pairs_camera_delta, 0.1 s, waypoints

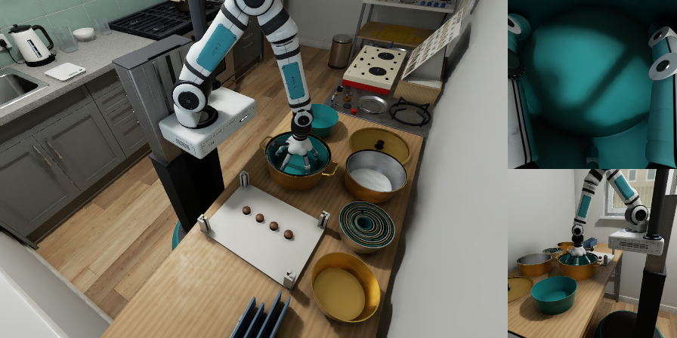R 182 -25 1087, 4 67 74, 73 -53 44, 158, tips 0 -99 139, 92 -29 145, 56 76 146, -55 76 145, -90 -29 146. Base. Camera 835, -3 -67 -74

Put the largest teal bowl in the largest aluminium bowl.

position x=+0 y=+2 z=+3 rotation rx=+0.0 ry=-0.1 rz=-0.1 grip=-1 thumb thumb_x=+0 thumb_y=-20 thumb_z=-12 index index_x=+29 index_y=-10 index_z=-24 middle middle_x=+19 middle_y=+26 middle_z=-25 ring ring_x=-19 ring_y=+27 ring_z=-25 little little_x=-31 little_y=-10 little_z=-27 | base forward=+0 left=-1 turn_left=+0.0
